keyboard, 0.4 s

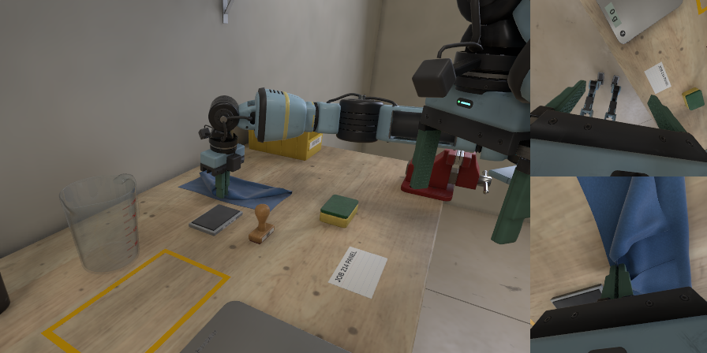R -101 384 783, -6 100 6, 58 -2 82, 3. L 212 165 327, 0 100 0, -26 0 97, 110. Camera 403, 1 40 92, 100 -2 0

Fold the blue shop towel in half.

R> d5 r18 w9 z2
